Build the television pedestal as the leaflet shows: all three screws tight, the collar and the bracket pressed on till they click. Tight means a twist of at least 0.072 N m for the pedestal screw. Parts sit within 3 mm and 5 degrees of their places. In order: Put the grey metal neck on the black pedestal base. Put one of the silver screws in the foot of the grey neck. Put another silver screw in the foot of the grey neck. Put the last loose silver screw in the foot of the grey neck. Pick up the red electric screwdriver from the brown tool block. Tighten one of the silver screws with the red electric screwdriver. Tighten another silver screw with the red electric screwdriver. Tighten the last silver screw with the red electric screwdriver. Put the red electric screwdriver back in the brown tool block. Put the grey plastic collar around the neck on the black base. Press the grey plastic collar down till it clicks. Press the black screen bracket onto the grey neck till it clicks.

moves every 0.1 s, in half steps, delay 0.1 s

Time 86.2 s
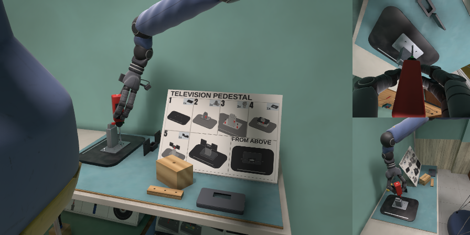C518 R441575505459590485534500406036t500470676i515528677m485528677e534465427

R497504496
R499504496
hold
hold
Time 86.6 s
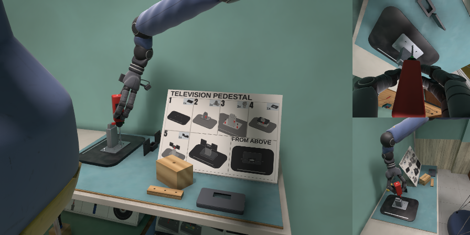C518 R442575505459590485534500406036t500470676i515528677m485528677e534465427

hold
hold
hold
hold
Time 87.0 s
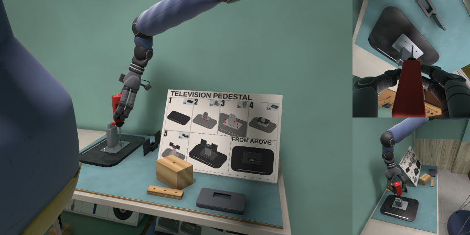C518 R441575505459590485534500406036t500470676i515528677m485528677e534465427

R497504496
hold
hold
hold
